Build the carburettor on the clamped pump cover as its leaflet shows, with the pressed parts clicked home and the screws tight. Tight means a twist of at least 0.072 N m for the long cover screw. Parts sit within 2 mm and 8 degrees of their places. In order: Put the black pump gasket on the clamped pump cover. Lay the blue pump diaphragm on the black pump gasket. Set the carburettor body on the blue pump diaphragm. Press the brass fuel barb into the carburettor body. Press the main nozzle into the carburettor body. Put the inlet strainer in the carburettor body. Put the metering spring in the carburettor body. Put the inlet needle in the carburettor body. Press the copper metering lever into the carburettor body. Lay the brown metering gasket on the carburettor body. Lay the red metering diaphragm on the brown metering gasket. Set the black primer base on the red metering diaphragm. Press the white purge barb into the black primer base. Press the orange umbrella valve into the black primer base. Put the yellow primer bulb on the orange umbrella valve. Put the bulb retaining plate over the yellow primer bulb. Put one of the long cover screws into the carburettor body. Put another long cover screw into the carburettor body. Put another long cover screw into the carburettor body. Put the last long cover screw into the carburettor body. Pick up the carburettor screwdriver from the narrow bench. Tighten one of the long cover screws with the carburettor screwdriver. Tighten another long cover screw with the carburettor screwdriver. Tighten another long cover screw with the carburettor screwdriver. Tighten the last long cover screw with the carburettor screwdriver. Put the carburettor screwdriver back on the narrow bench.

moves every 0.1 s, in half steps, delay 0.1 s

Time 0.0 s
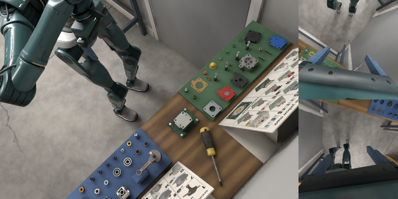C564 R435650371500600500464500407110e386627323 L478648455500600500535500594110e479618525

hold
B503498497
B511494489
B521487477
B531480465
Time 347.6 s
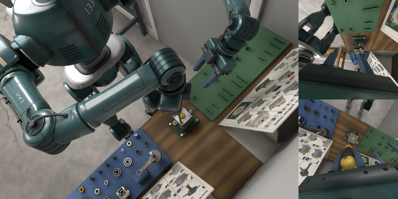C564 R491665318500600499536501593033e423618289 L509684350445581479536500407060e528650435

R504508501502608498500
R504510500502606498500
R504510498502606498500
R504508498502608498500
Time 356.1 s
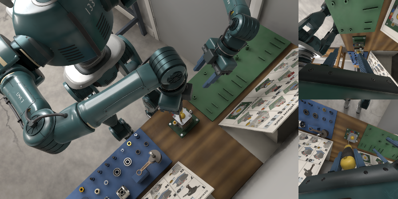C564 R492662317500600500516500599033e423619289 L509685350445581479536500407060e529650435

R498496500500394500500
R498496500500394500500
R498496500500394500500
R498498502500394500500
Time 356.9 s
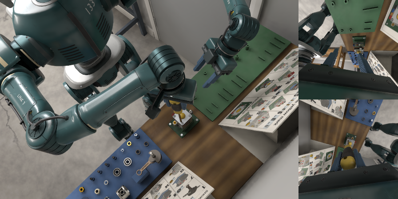C564 R491662318500600500402500519033e423621289 L509685350445581479536500407060e529650435

R500502500500394500500
R498504500500394500500
R498504500500394500500
R500502500500394500500
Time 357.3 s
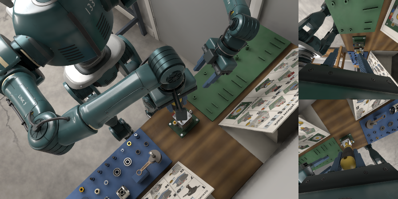C564 R491662318500600500416499446033e423622289 L509685350445581479536500407060e529650435

R500502500500394500500
R500502500500400500500
R500502500500410500500
R500502500500428500500
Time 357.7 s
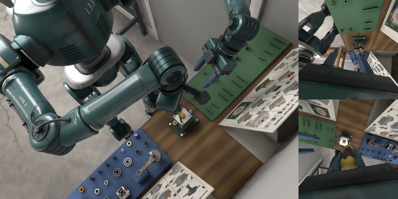C564 R490663318500600500476500403033e423623288 L509685350445581479536500407060e529650435

R498502498500446500500
R498502500500468500500
R500500500500484500500
hold
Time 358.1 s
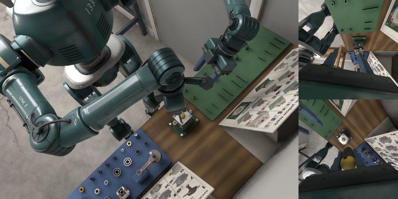C564 R490663317500600500518500402033e423624288 L509685350445581479536500407060e529650435

hold
R500500500
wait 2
R500502500
hold
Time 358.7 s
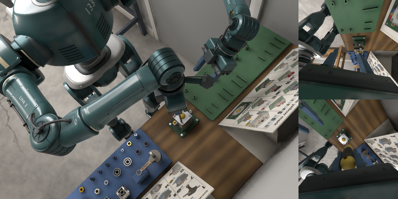C564 R490663317500600500519500402033e423624288 L509685350445581479536500407060e529650435

R502506502
R502510502
R502512502
R500508500
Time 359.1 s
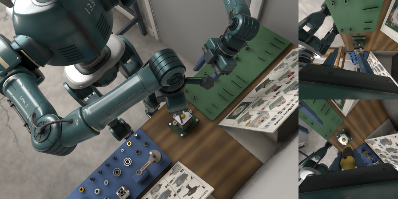C564 R491665318500600500519500402033e423625288 L509685350445581479536500407060e529650435

R500506500
hold
hold
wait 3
R500506500500516500500
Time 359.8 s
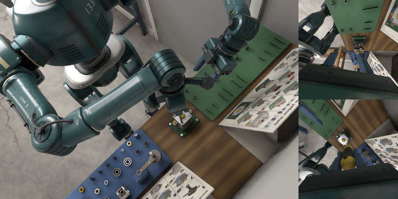C564 R491665317500600499519499402033e423625288 L509685350445581479536500407060e529650435

R500506500500536500500
R500506500500564500500
R500504500502590500500
R502504500500604500500
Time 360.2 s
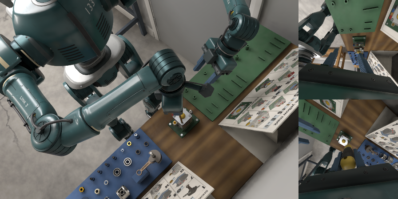C564 R491665318500600499486499401033e423625288 L509685350445581479536500407060e529650435

R502504502500606500500
R502506502500608500500
R502506500500608500500
R502504500500606500500
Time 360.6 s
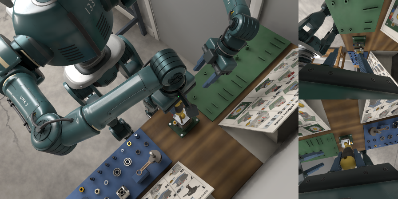C564 R491666318500600499421499438033e424624289 L509685350445581479536500407060e529650435

R502504500500606500500
R502504500500606500500
R502504498500608500500
R502504498500608500500
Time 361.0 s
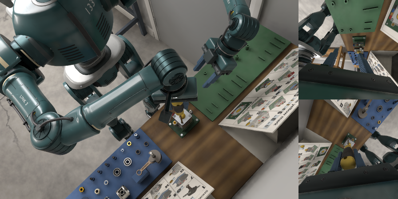C564 R492666318499600500402499520033e424623289 L509684350445581479536500407060e529650435

R502504498500606500500
R502504498500606500500
R502504498500606500500
R502504498500606500500
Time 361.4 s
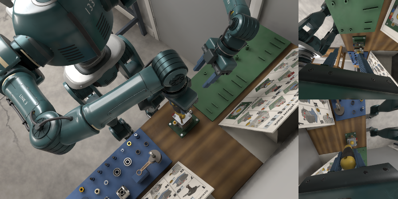C564 R492666318499600500435499576033e424623289 L509685350445581479536500407060e529650435

R500504498500606500500
R500504498500606498500
R500504498500608500500
R500506498500608500500
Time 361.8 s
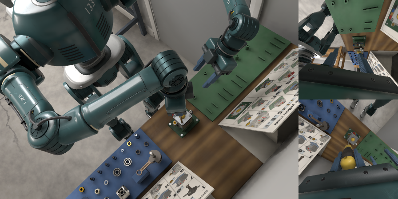C564 R492666317500600500506500600033e423622289 L509684350445581479536500407060e529650435

R500506498500606500500
R500506498500606500500
R500506498500606500500
R500506500500606500500
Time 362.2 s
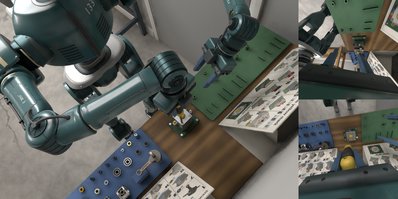C564 R492666317500600500573500568033e423621289 L509684350445581479536500407060e529650435

R498506500500608500500
R498506500500608500500
R500506500500606500500
R500506500500606500500
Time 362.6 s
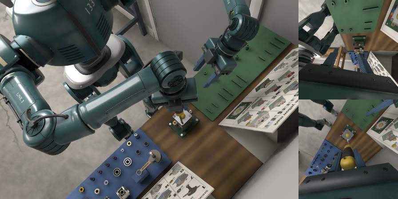C564 R491666317500600500599500488033e422619289 L509684350445581479536500407060e529650435

R498506500500600500500
R498506500500564500500
R500506500500526500500
hold
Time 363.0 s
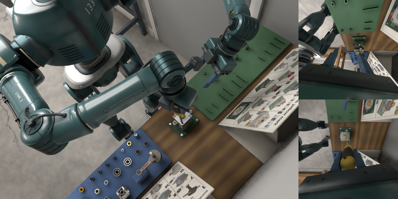C564 R491666317500600500583500444033e422618289 L509684350445581479536500407060e529650435

hold
R500500500
R500494500500492500500
R500494500500454500500
R500494498500412500500
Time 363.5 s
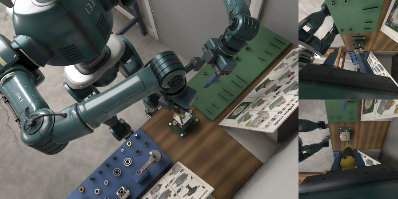C564 R491665317500600500586500448033e422618289 L509685350445581479536500407060e529650435

R500498498500392500500
R502498500500388500500
R502500500500388500500
R502500502500386500500
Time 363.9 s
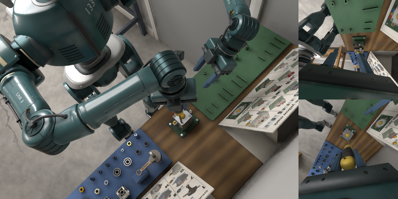C564 R491665317500600500599500512033e422619289 L509684350445581479536500407060e529650435

R502500502500386500500
R502500502500386500500
R502500502500386500500
R502500502500386500500
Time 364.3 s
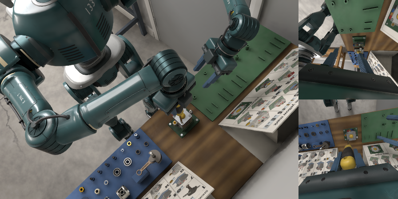C564 R492665317500600500550500587033e423621289 L509685350445581479536500407060e529650435

R500500502500388500500
R500500502502388500500
R500500502502388500500
R500498502500386500500
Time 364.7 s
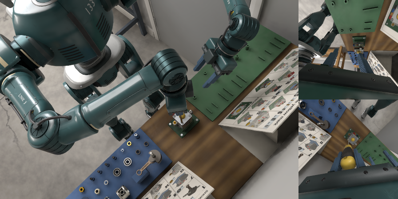C564 R492665318500600500481500598033e423622289 L509685350445581479536500407060e529650435

R500500502500386500500
R498500502500386500500
R498500502500388500500
R498500502500388500500
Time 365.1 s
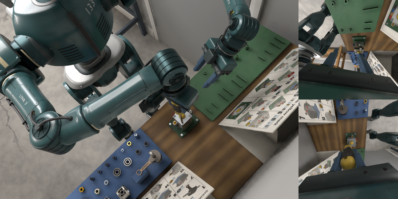C564 R492665318500600500415500553033e424623289 L509685350445581479536500407060e529650435

R498500500500386500500
R498500500500386500500
R498500498500388500500
R498500498500388500500
